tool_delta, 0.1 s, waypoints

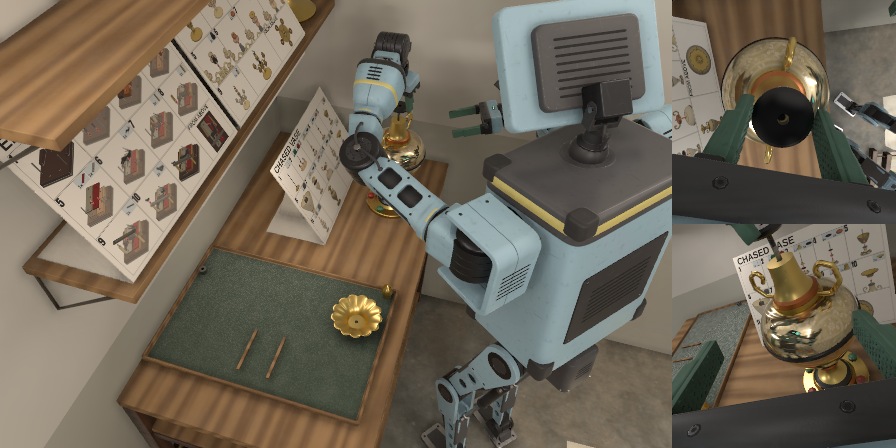R 323 949 1242, -97 25 4, 9 20 98, 110. L 167 895 1261, 18 96 23, 79 0 -61, 50. Base. Camera 1274, -1 74 67, 100 1 0

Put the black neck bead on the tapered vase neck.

R499500500 L499500502501500500490 B500500499
